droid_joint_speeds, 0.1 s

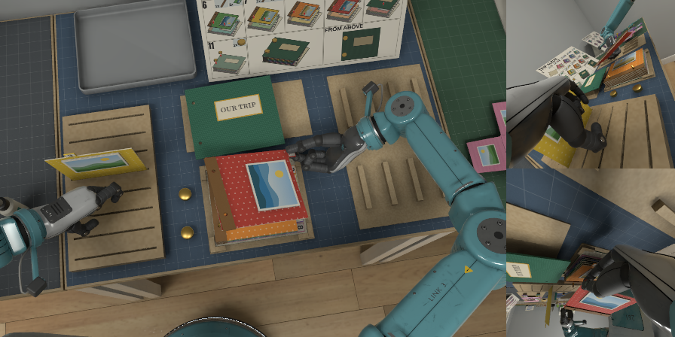R joints 85 63 -93 75 151 -81 109, 502 -262 71, 16 99 6, -52 14 -84, 0, tips 16 43 123, 16 53 125, 6 45 63. L joints 96 63 -100 136 49 -28 39, 431 92 82, 12 -32 -94, -57 75 -33, 27, tips 16 -18 107, 16 -77 107, 6 -43 74. Torso joints 208. Base. Camera 199 -143 979, 29 -4 -95, -14 -99 0

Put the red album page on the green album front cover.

[0.07, 0.00, 0.02, 0.01, -0.08, 0.09, 0.08, 1.00, 0.000, 0.000, 0.000, 0.000, 0.000, 0.000, 0.000, 0.000, 0.000, 0.00, 0.00, 0.00, 0.00, 0.00, 0.00, 0.00, 0.72, 0.000, 0.000, 0.000, 0.000, 0.000, 0.000, 0.000, 0.000, 0.000, 0.000, 0.000, 0.000, 0.00]
